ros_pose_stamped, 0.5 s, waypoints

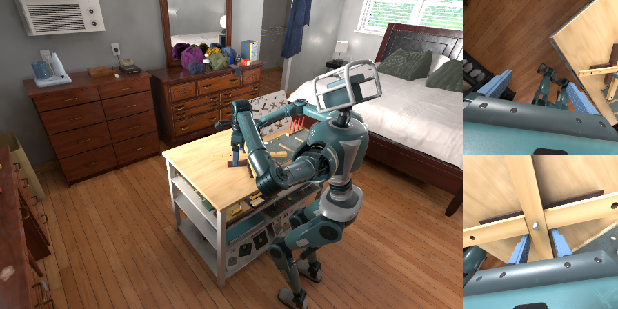R 495 -78 77, 0 0 -100, 69 -72 0, 44. L 309 382 387, 0 0 -100, 39 -92 0, 110. Base. Camera -181 1126 978, 48 -68 -55, -81 -59 3
right_pose: {position: {x: 0.4953, y: -0.0785, z: 0.0766}, orientation: {x: -0.928, y: -0.372, z: 0.002, w: 0.001}}
right_gripper: {position: 0.0437}
left_pose: {position: {x: 0.3094, y: 0.3816, z: 0.3869}, orientation: {x: 0.980, y: 0.199, z: -0.001, w: 0.001}}
left_gripper: {position: 0.1100}
base: {forward: 0.0000, left: 0.0000, turn_left: 0.000}

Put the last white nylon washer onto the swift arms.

right_pose: {position: {x: 0.5118, y: -0.1535, z: 0.1142}, orientation: {x: -0.895, y: -0.445, z: 0.000, w: 0.001}}
right_gripper: {position: 0.0477}
left_pose: {position: {x: 0.3093, y: 0.3816, z: 0.3870}, orientation: {x: 0.980, y: 0.199, z: -0.001, w: 0.001}}
base: {forward: 0.0000, left: 0.0002, turn_left: 0.000}
